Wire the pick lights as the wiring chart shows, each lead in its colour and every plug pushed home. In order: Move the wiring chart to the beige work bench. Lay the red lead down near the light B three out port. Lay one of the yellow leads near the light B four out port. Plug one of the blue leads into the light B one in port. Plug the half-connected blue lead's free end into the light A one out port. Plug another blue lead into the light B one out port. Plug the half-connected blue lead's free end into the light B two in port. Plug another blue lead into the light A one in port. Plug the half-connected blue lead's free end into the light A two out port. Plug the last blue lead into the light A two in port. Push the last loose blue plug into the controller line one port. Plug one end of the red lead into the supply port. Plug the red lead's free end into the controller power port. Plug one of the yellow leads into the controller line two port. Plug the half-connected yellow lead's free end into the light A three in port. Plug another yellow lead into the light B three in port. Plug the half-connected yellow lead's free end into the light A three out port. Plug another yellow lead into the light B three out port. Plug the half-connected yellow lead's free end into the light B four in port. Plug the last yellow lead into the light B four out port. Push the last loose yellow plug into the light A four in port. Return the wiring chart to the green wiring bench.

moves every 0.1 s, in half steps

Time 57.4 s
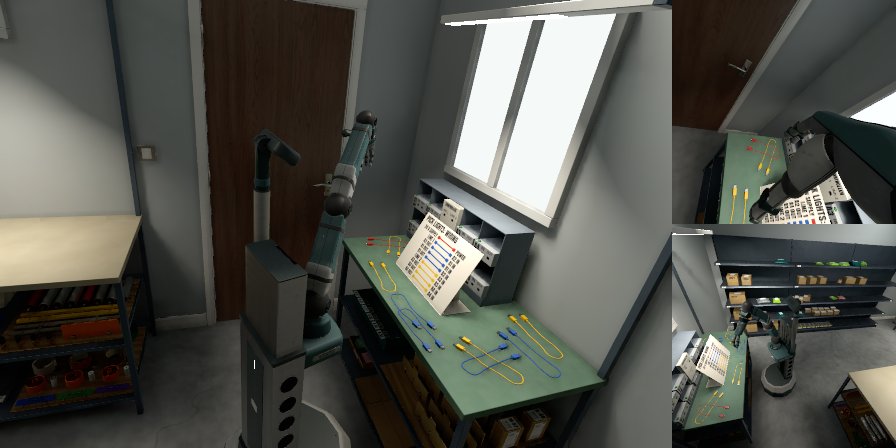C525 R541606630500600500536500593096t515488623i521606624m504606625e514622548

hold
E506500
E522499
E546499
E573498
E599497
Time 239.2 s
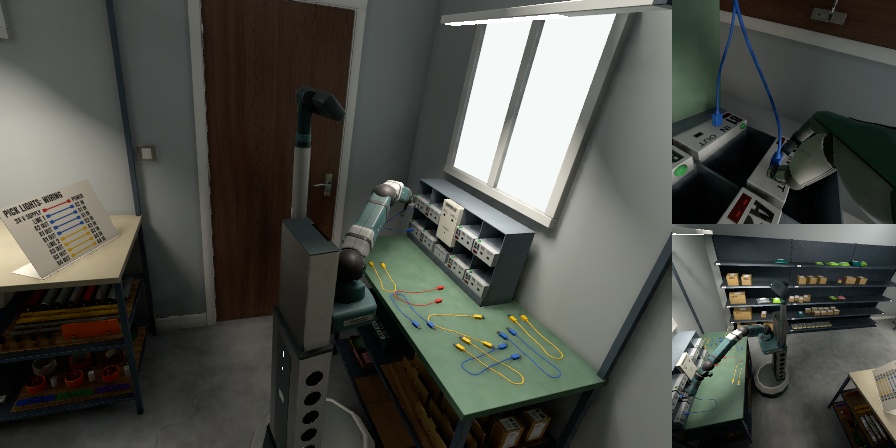C525 R625673704581547535459504591005t517532625i516558626m507545562e560621584

hold
hold
hold
hold
hold
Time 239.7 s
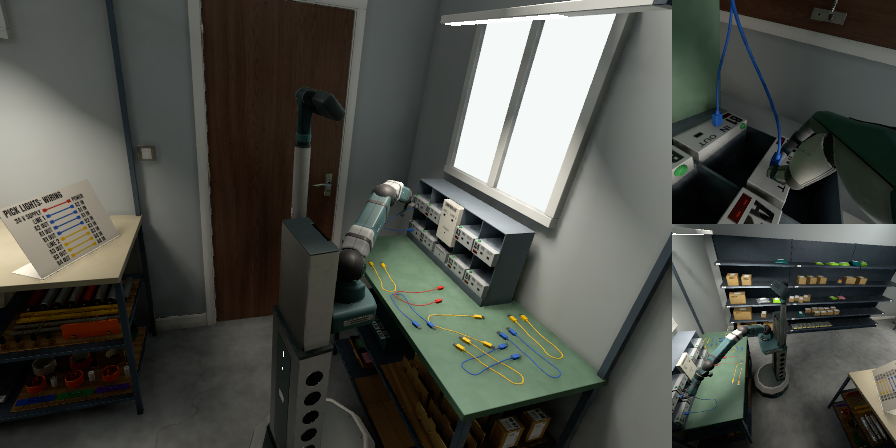C525 R625673704581547535459504591005t517532625i516558626m507545562e560621584

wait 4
R502502501
R503504502
R504504505
R504500505
R502498504
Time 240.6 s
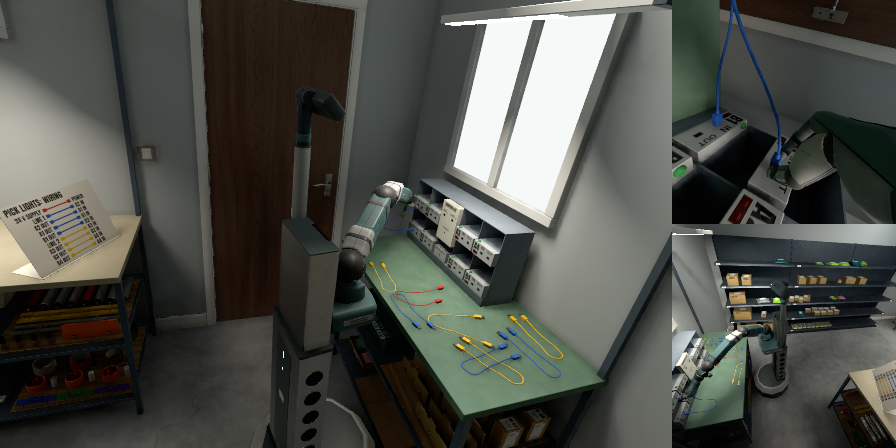C525 R626674705581547535459504591005t517532625i516558626m507545562e560623584

R503500502500500500500
R504500500
R504500498
R501498498t499511497
R502496501
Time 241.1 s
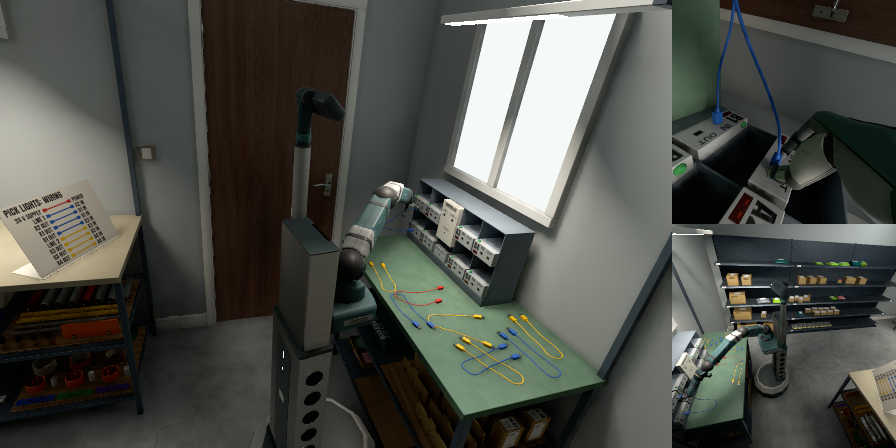C525 R627674705581547534459504591005t516532625i516558626m507545562e560623585

R500498504
R499502506
R500504504t501512496
R502506501t501514495i502487495
R503502499t501516495i503485495
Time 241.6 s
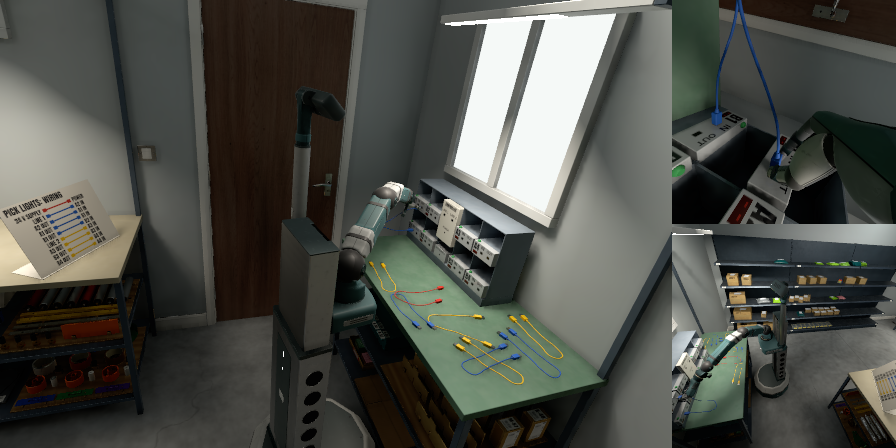C525 R627675706581547534459504591005t516532624i516557626m507545562e560624585

R505498499t501518494i503483494
Rt500516495i502485495
R503498502t501518494i502483493
Rt502520493i503481492
R505498503502500501500t502522492i504479491
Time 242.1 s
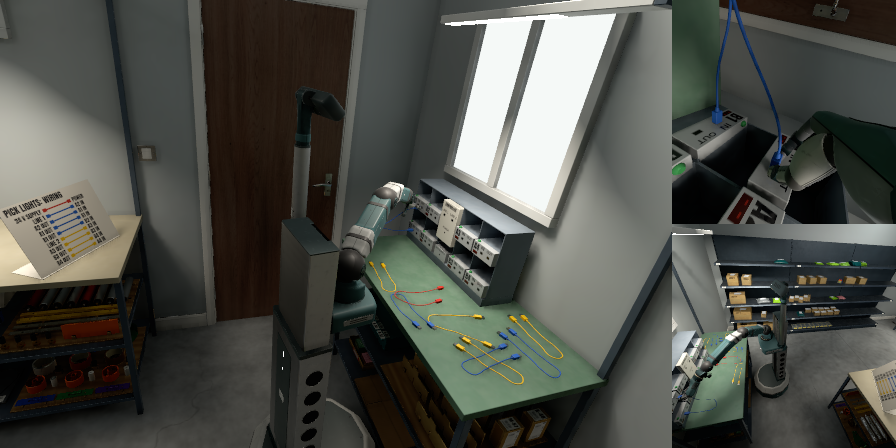C525 R627674706581547534459505591004t516532624i517557626m507545562e561624585

hold
R504500500500500500500t501521492
hold
hold
R503500502
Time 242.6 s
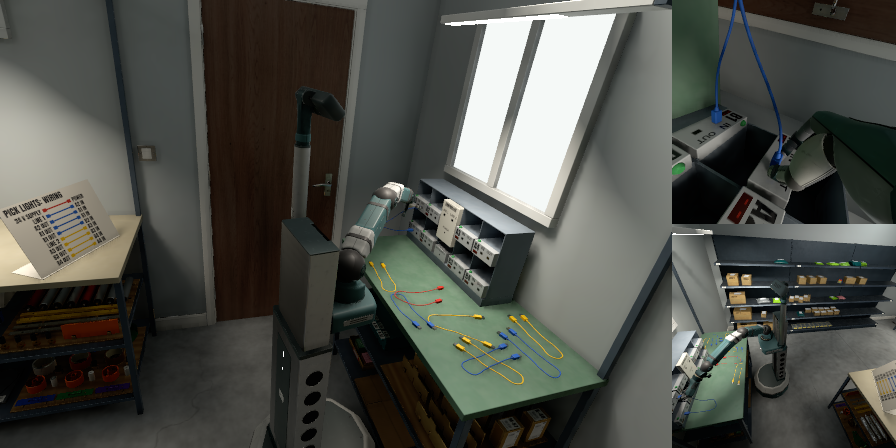C525 R628674706581548534459504591004t516532624i516557626m507545562e561625585

hold
hold
hold
hold
hold
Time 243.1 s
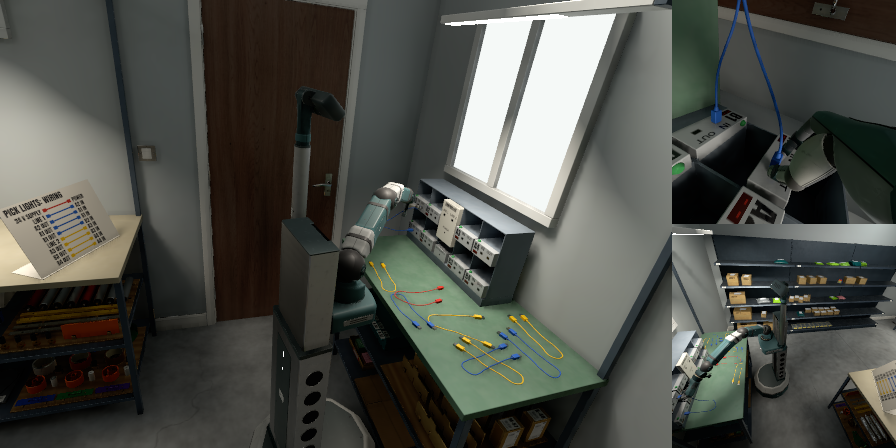C525 R628674706581548534459504591004t516532624i516557626m507545562e561625585

Rt501525490i504475488m500500501
R505500503t503536483i507465480
R507498504t503538481i507463478
R508498502
R512498500
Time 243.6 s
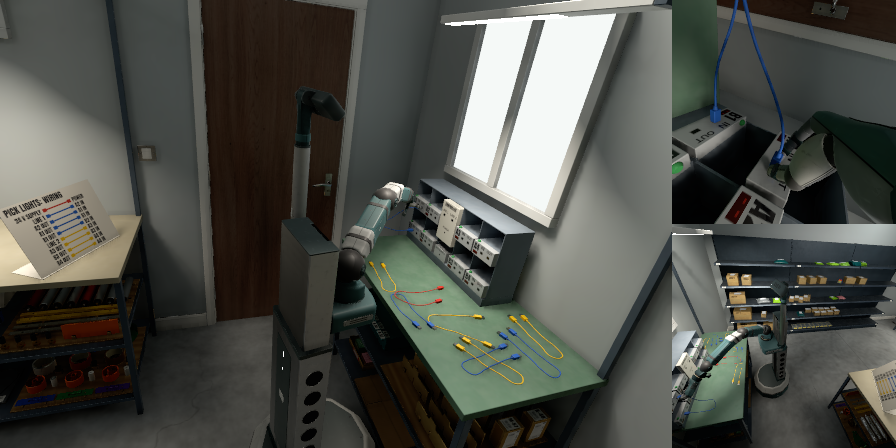C525 R628674706581548534459504591003t517533624i516557626m507545563e561625585

R513500498500502500500
R511504497
R513506498
R514506504
R512504507
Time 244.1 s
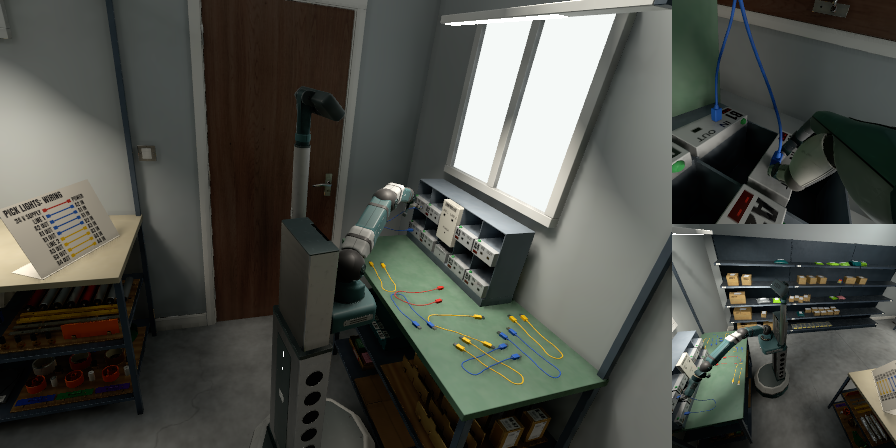C525 R629674706581548533460504592003t517533624i516557626m507545563e562626586

R514502508
R515500509
R515500506
R514498504
R517500503
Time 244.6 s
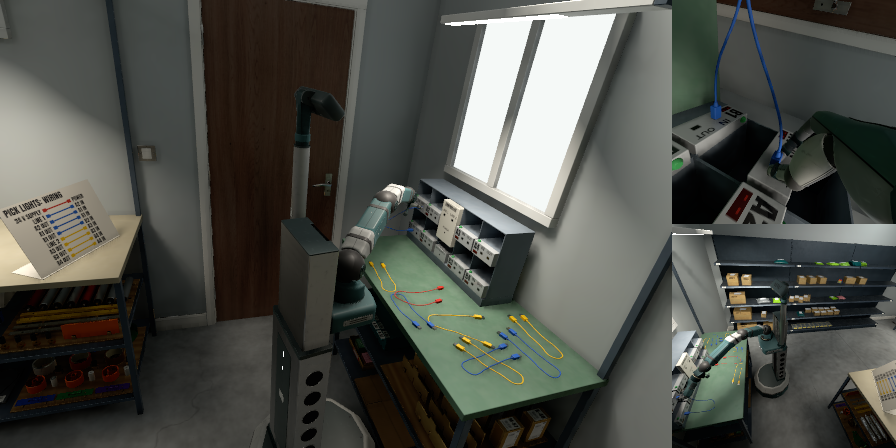C525 R630674707581548533460504592003t518533624i516557626m507545563e562628586

R519502504
hold
hold
hold
R508500502
